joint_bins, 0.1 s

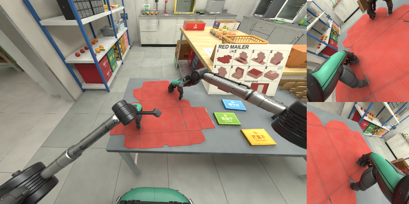R joints 81 35 -79 71 77 -47 -5, 660 -121 17, 1 0 -100, 78 63 1, 67, tips 12 4 124, 21 87 125, 4 86 125, -12 89 122, -28 91 109. L joints 33 30 -44 125 9 -94 52, 464 86 17, 1 0 -100, -100 -3 -1, 67, tips 19 -5 125, 21 -88 125, 5 -86 125, -12 -89 122, -28 -91 109. Torso joints 196. Base. Head 2 36. Camera 165 1 463, 69 2 -72, 3 -100 -1

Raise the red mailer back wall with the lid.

128 128 127 131 122 128 138 175 128 128 128 128 128 128 128 128 128 128 128 128 128 128 128 127 133 132 127 134 133 123 178 128 128 128 128 128 128 128 128 129 128 128 128 128 128 128 128 128 128 128 128 128
